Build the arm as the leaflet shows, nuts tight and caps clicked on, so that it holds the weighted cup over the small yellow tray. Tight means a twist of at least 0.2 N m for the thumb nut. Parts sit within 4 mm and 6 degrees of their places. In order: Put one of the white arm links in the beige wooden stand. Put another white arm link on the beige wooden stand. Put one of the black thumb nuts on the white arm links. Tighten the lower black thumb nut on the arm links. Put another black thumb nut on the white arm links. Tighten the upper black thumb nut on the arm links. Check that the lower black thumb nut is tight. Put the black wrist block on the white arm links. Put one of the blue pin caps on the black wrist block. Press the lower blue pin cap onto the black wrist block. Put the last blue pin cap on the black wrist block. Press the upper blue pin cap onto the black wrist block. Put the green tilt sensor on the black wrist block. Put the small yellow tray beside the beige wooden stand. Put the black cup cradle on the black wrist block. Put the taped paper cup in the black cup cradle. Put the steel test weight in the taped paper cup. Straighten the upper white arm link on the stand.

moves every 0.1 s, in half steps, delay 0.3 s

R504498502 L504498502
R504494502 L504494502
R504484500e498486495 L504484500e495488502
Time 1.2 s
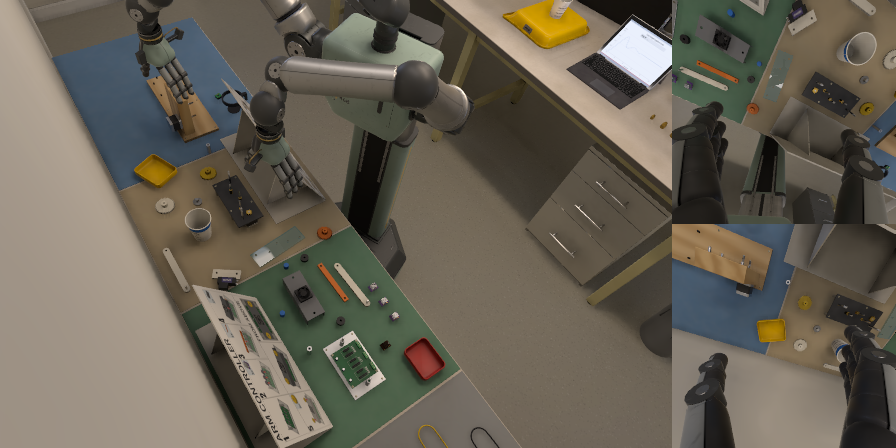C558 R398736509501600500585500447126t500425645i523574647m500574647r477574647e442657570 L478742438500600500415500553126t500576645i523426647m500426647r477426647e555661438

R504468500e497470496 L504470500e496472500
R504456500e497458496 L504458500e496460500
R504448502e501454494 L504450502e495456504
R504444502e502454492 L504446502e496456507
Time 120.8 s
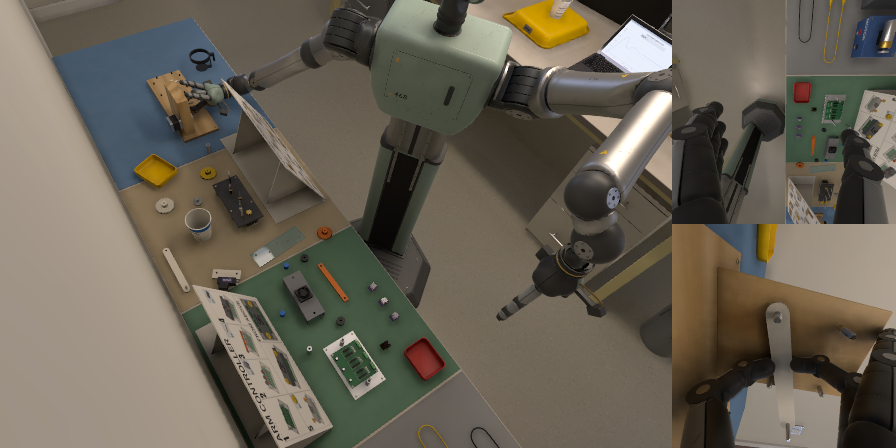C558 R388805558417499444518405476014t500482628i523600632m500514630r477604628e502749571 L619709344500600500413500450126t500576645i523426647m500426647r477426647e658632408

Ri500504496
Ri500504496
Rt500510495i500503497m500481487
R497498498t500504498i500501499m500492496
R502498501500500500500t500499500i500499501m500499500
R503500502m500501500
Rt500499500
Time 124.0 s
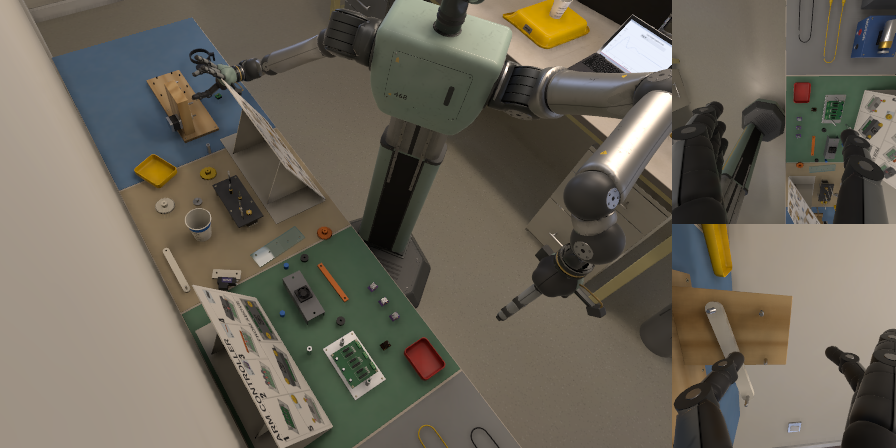C558 R401785566424486437520402498096t500443645i523601630m500557647r477603629e517742580 L619709344500600500413500450126t500576645i523426647m500426647r477426647e658632408

R519388479474476505500t500494500
R516384469475474506500
R513388457477472507500
R507394442482470507500
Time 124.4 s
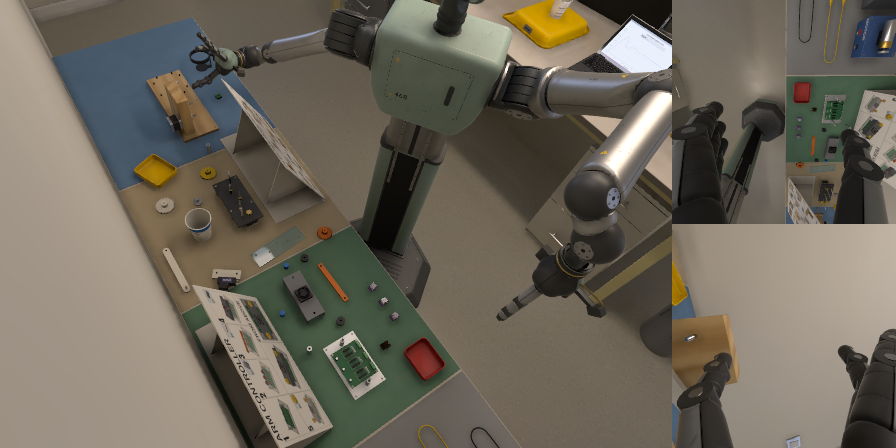C558 R406764564433471432521404520124t500429645i523601630m500571647r477603629e522740583 L619709344500600500413500450126t500576645i523426647m500426647r477426647e658632408

R501400427487468507500
R496412416494468508500
R492426405497468508500
R489436396501468508500
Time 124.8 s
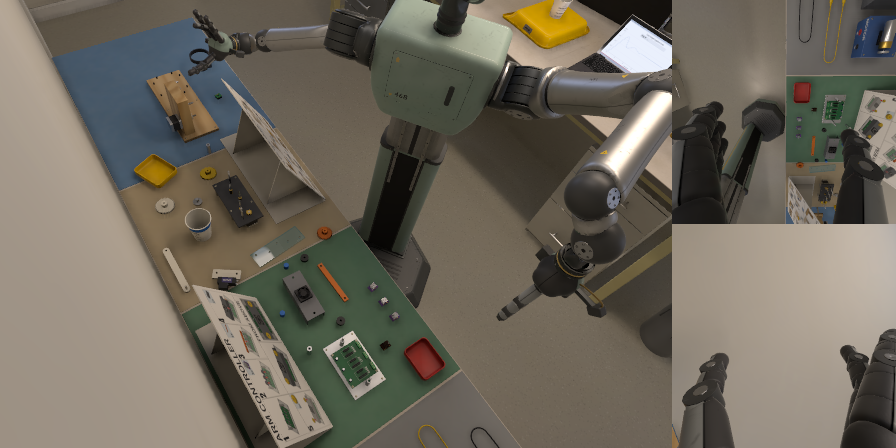C558 R409739554449457425518410539126t500426645i523601630m500572647r477603629e523738584 L619709344500600500413500450126t500576645i523426647m500426647r477426647e658632408

R486450391505468506500
R485460385508470506500
R486470381511470506500
R486482381512470504500
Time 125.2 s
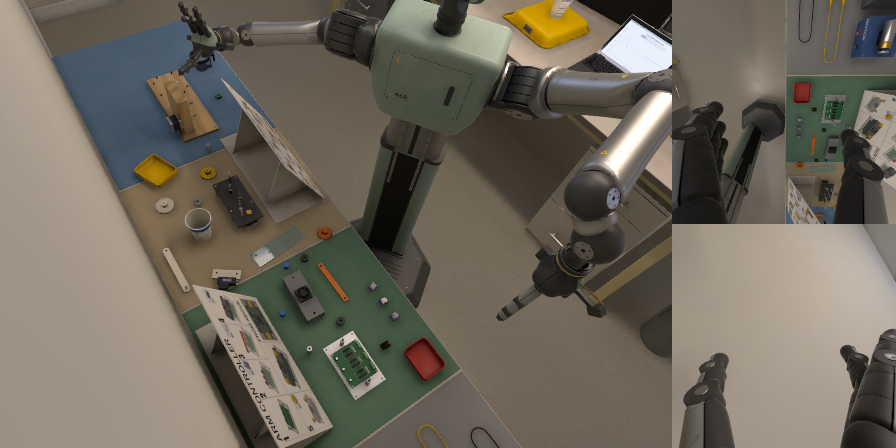C558 R408723533471453416513412545126t500426645i523601630m500572647r477603629e513736584 L619709344500600500413500450126t500576645i523426647m500426647r477426647e658632408

R487492379514470505500
R490500379514470505500
R492506380515472504500
R494514380516474502500
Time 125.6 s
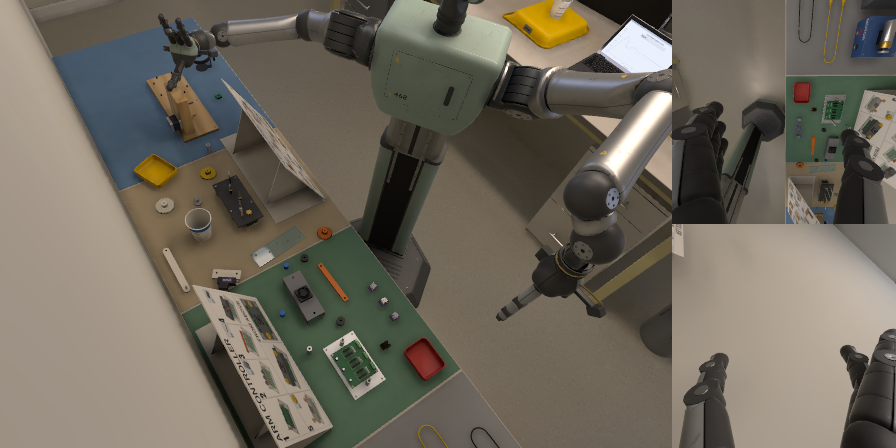C558 R404717507493459409506409541126t500426645i523601630m500572647r477603629e495731583 L619709344500600500413500450126t500576645i523426647m500426647r477426647e658632408

R496522381516474502500
R500528382516474502500
R505534385516476502500
R509540386515478504500
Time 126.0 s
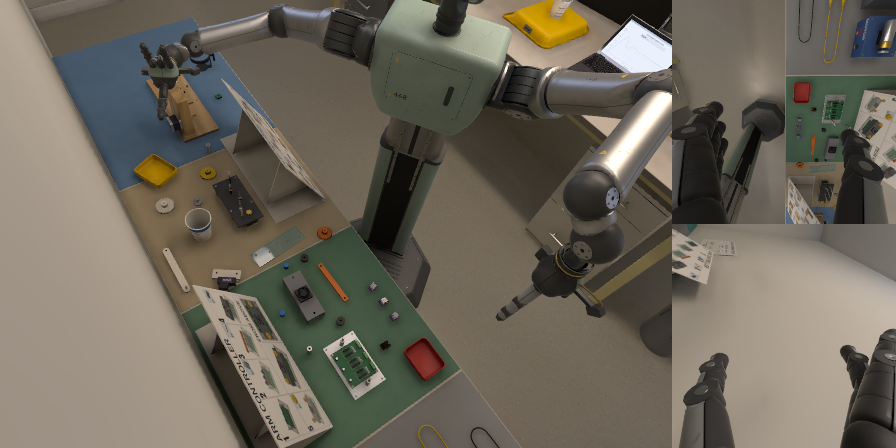C558 R402719480515469406501405532126t500426645i523601630m500572647r477603629e473724574 L619709344500600500413500450126t500576645i523426647m500426647r477426647e658632408

R515544395512482504500
R519546406512484504500
R523550417512486507500
R525550428511490509500
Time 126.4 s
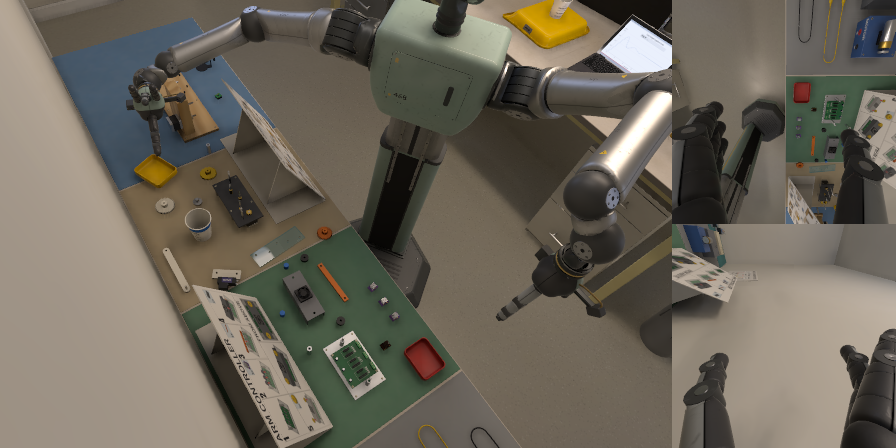C558 R403727454533479408497402521126t500426645i523601630m500572647r477603629e455718558 L619709344500600499413500450126t500576645i523426647m500426647r477426647e659632408

R531556433511490511500
R541564433511490516500
R548572434511490521500
R558582438512488530500
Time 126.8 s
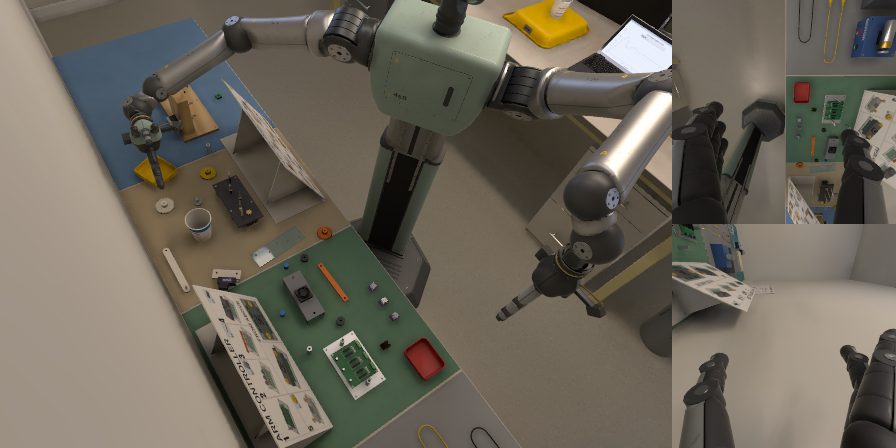C558 R407738435544488411500401514126t500426645i523601630m500572647r477603629e447717543 L619709344500600499413500450126t500576645i523426647m500426647r477426647e659632408

R560588448515488539500
R563590460516484548500
R560590471520480553500i500502498
R549584482522478557500e486478449
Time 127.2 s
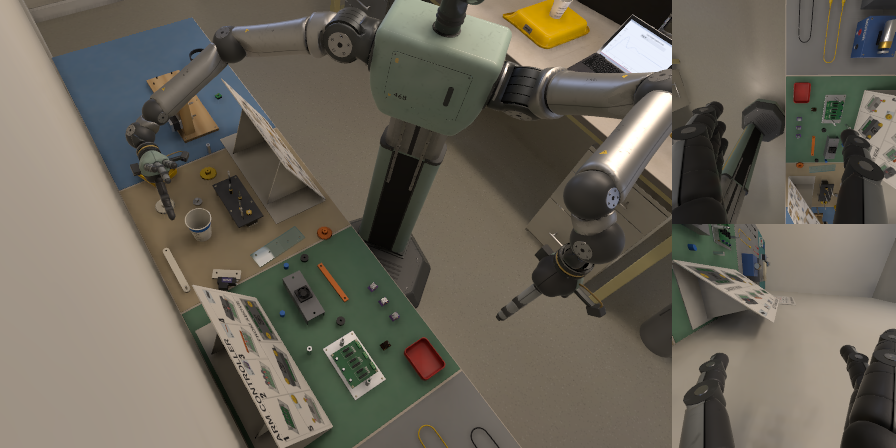C558 R417755421553502415515401507126t500426645i523601631m500572647r477603629e443716530 L619709344500600499413500450126t500576645i523426647m500426647r477426647e659632409

R541578489523474558500e492484445
R533578493527466564500e492480431
R521572496530462566500e496478424
R507566498535458570500
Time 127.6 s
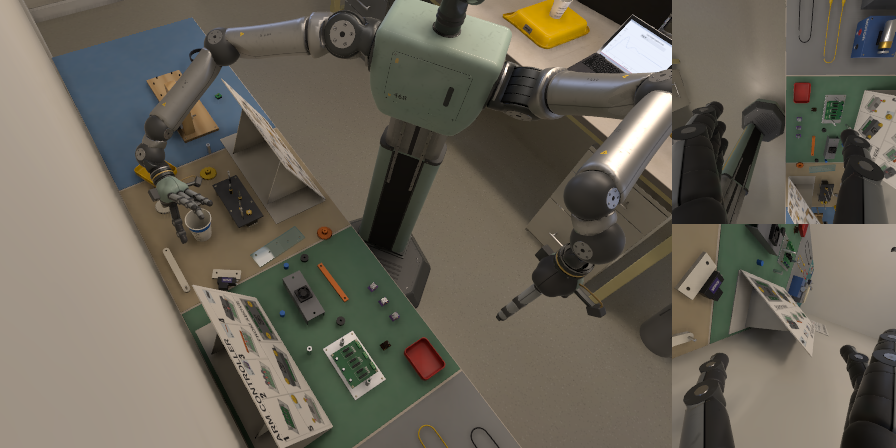C558 R427773413557529423545411500126t500426645i523601631m500572647r477603629e439710521 L619709344500600499413500450126t500576645i523426647m500426647r477426647e659632409

R494556501538456569500
R479544501537454566500
R468536498541452565500
R461534498539456561500
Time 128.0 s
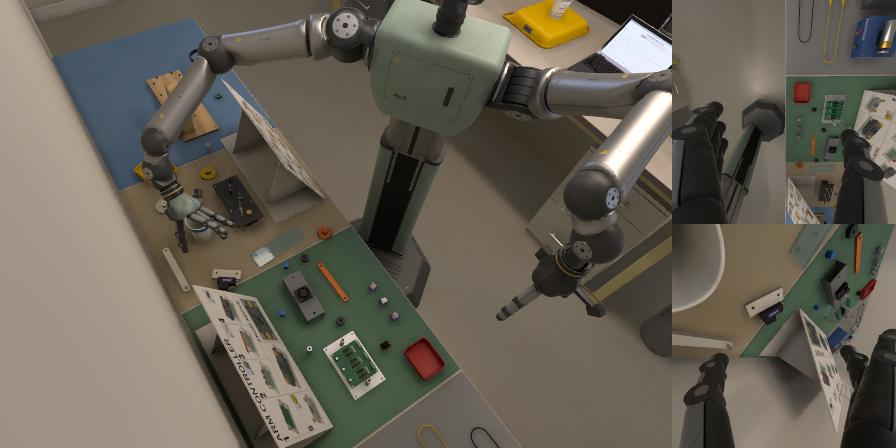C558 R432793413548573451585447504126t500426645i523601631m500572647r477603629e438706506 L619709344500600499413500450126t500576645i523426647m500426647r477426647e659632409

R460538497537460556500e541490385
R467538500525474540500
R481534498511488519500
R495526504504498505500
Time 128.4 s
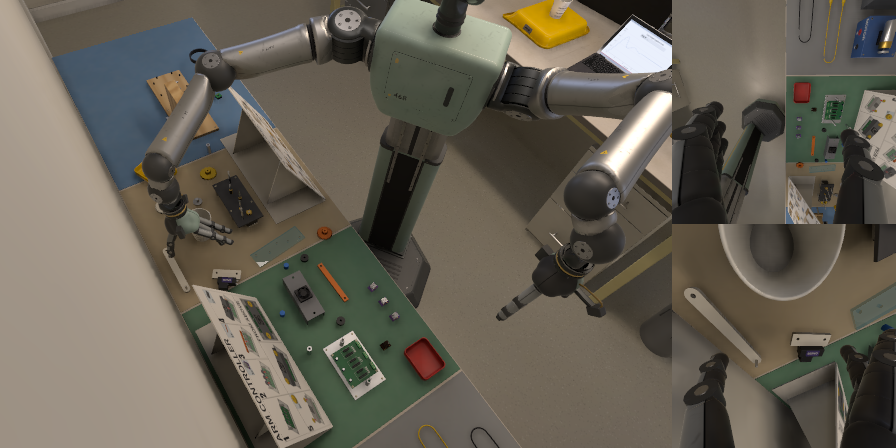C558 R424802413517598487595487527126t500426645i523601631m500572647r477603629e442702485 L619709344500600499413500450126t500576645i523426647m500426647r477426647e659632409

hold
hold
hold
hold
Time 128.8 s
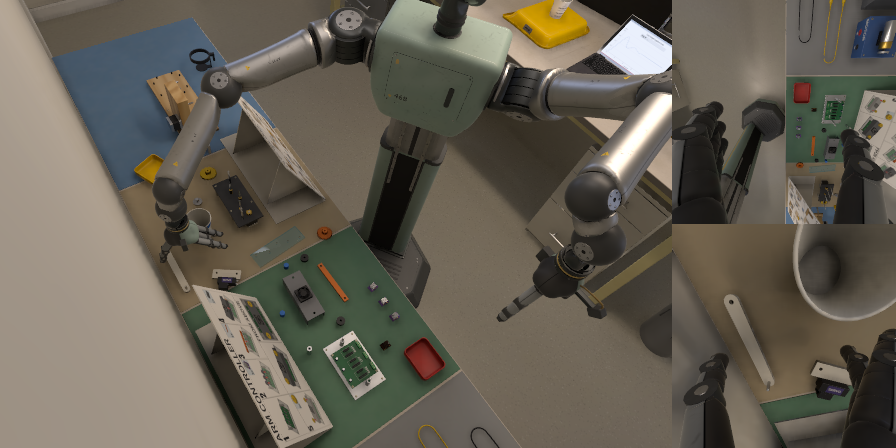C558 R419810414500600500592500538126t500426645i523601631m500572647r477603629e447703474 L619709344500600500413500450126t500576645i523426647m500426647r477426647e659632409

hold
R503498500
R503498500
hold
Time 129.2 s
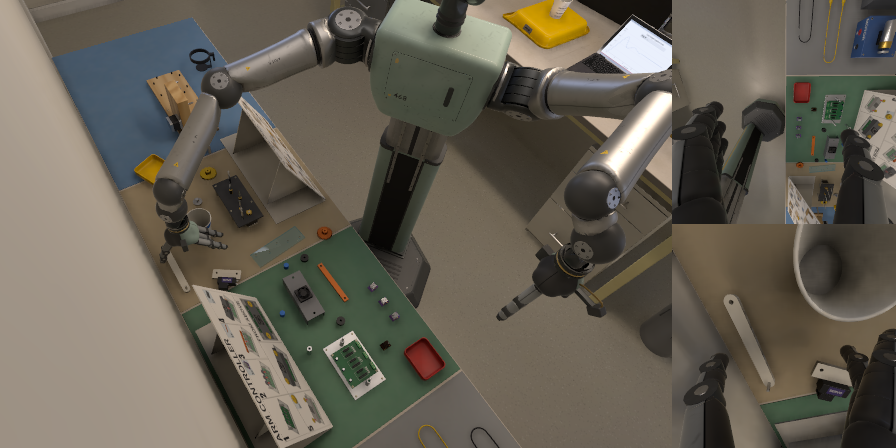C558 R419810414500600500592500538126t500426645i523601631m500572647r477603629e447703474 L619709344500600500413500450126t500576645i523426647m500426647r477426647e659632409

hold
R503508502
R503518502
R503526502
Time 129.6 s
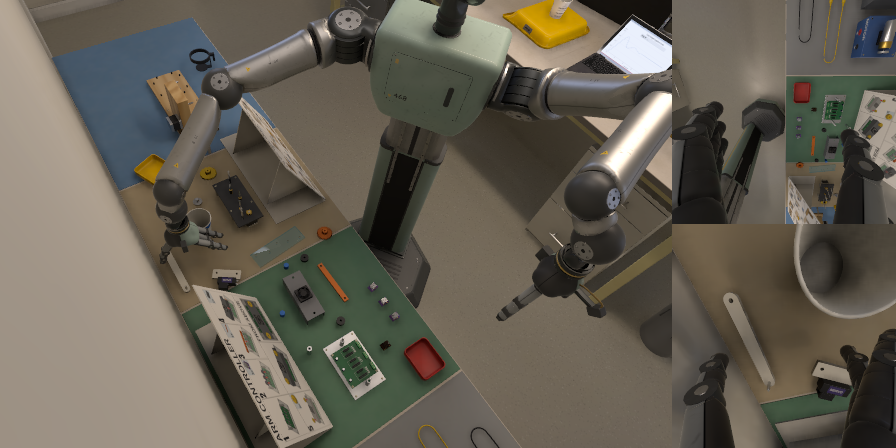C558 R419810413500600500593500538126t500426645i523601631m500572647r477603629e447704473 L619709344500600500413500450126t500576645i523426647m500426647r477426647e659632409

R503528502500498500500
R503528502
R502526504
R502520504
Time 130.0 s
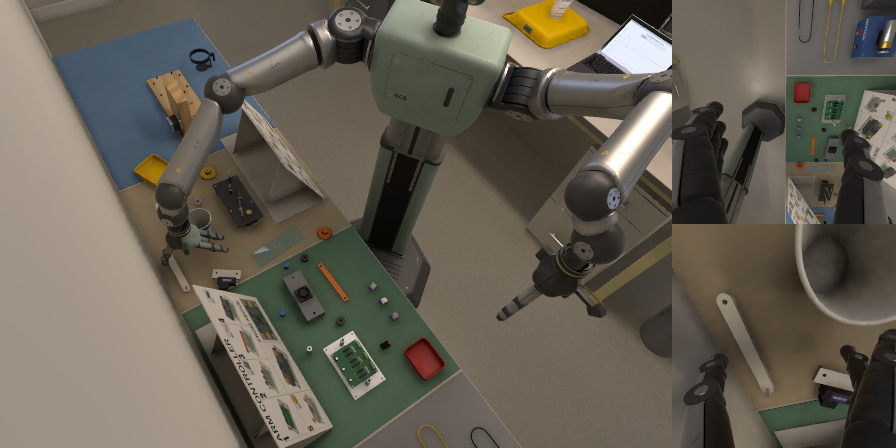C558 R419814413500600500593500538126t500426645i523601631m500572647r477603629e448706472 L619709344500600500413500450126t500576645i523426647m500426647r477426647e659632409

R503514502
hold
hold
hold
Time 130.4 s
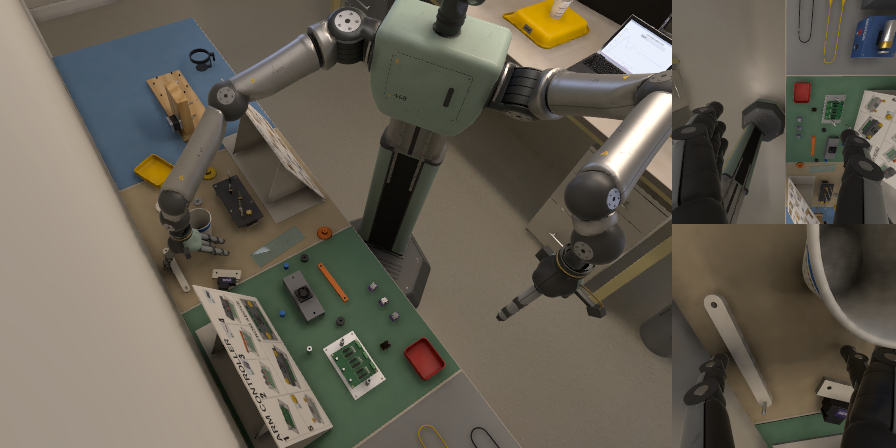C558 R419820413500600500592500539126t500426645i523601631m500572647r477603629e451710470 L619709344500600500413500450126t500576645i523426647m500426647r477426647e659632409

R500498503
Rt500501500i500501499m500499500
R503498502t500504500m500495500
R506496502t500508500m500492500
Rt500510500i500502498m500490500
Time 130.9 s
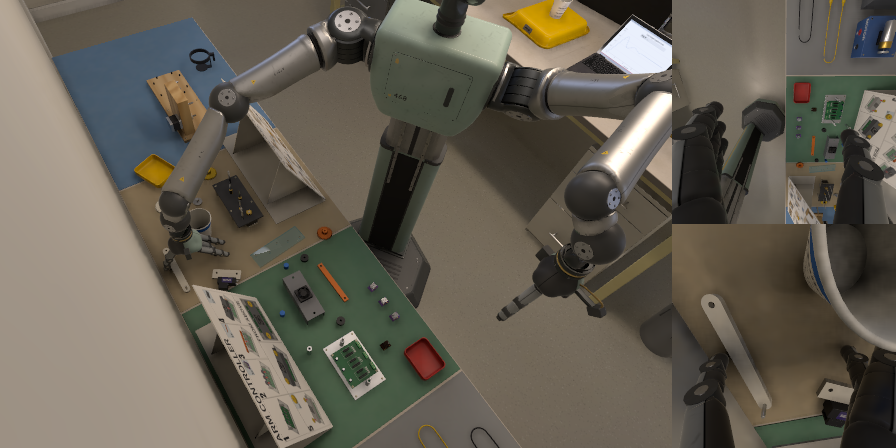C558 R419821413500600500592500539126t500426645i523601630m500572647r477603629e451710469 L619709344500600500413500450126t500576645i523426647m500426647r477426647e659632409

R506498502t500510499m500490499
R508498503t500508499m500489499
R508498503t500507499m500489499
Rt500506500m500489500
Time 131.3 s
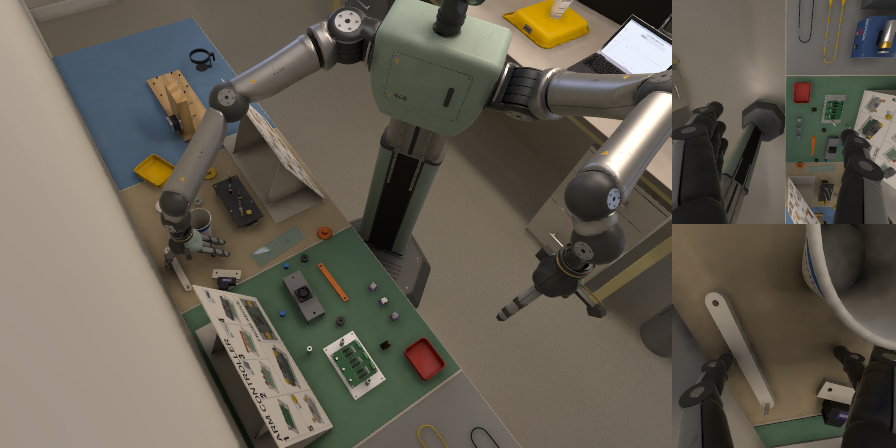C558 R419821413500600500592500539110t500434646i523600631m500562647r477603629e451710469 L619709344500600500413500450126t500576645i523426647m500426647r477426647e659632409

R504498501t500507500m500489499
R506498502t500508500m500489494
R507498500t500509500m500489490
R506496502t500509500m500494494
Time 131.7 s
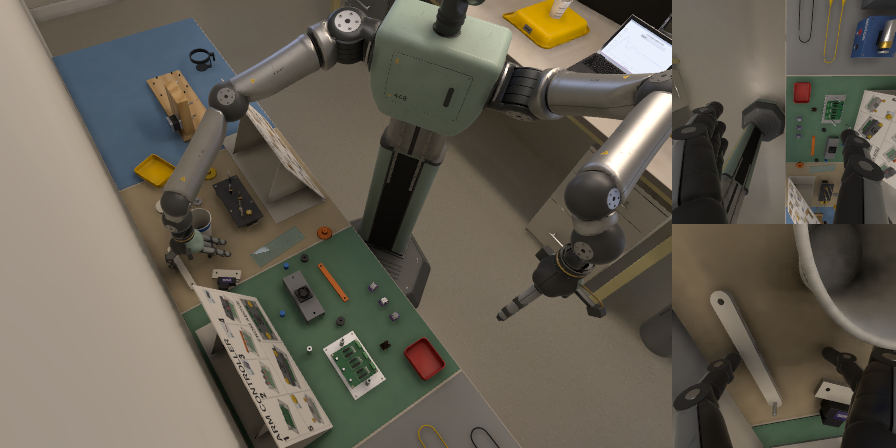C558 R420821413500600500592500539089t500442645i523600631m500549646r477603629e451710470 L619709344500600500413500450126t500576645i523426647m500426647r477426647e659632409

R506496502t500509497m500497495
R505498504t500509494
R506498502t500509491
R506498502t500507496m500497499
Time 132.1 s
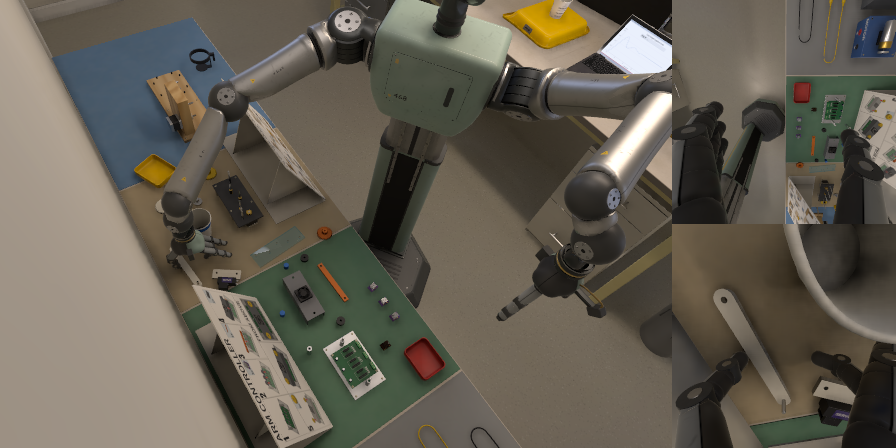C558 R421821413500600500592500539069t500451645i523600631m500537638r477603629e451710470 L619709344500600500413500450126t500576645i523426647m500426647r477426647e659632409

Rt500506503i500500499m500489497r500496504
R505498504t500500499i500502498m500501500r500499500
R506498502t500502497m500501500
R506498502t500505497i500502498m500496499r500498502
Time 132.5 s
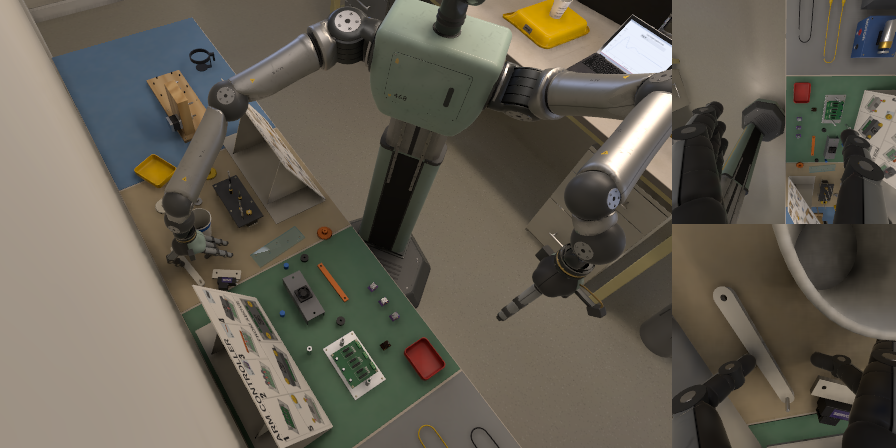C558 R422821413500600500592500539058t500460638i523600631m500536636r477603629e451710470 L619709344500600500413500450126t500576645i523426647m500426647r477426647e659632409

R506498502t500499498i500504496m500503501r500502499
R506496502t500499497
R506496502i500504496
R506496502m500503500
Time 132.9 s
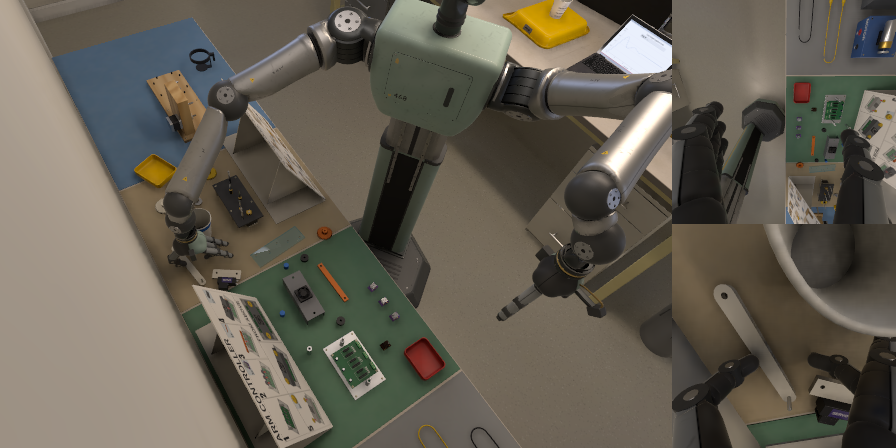C558 R422821413500600500592500539049t500465637i523598633m500531635r477601630e450710470 L619709344500600500413500450126t500576645i523426647m500426647r477426647e659632409

hold
R503498502t500499500
hold
Ri500504496
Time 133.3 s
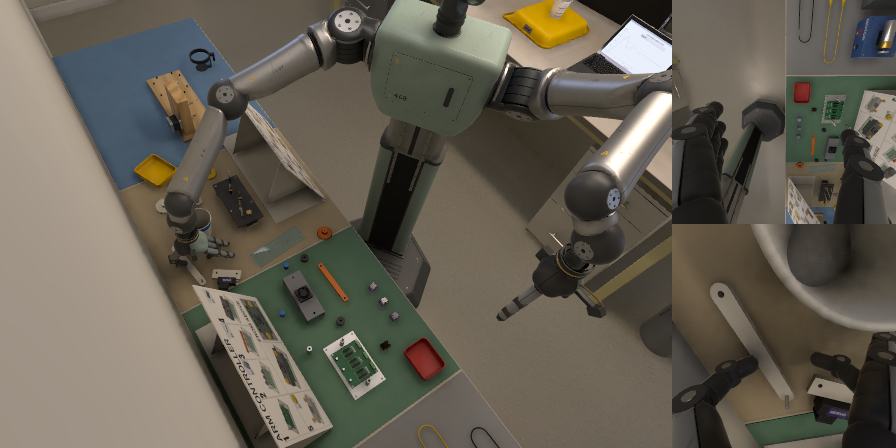C558 R423821413500600500592500539055t500463634i523598633m500536636r477603629e450710471 L619709344500600500413500450126t500576645i523426647m500426647r477426647e659632409

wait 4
R502496504i500504497
hold
hold
Ri500504496
hold
R498498503t500503495m500496495
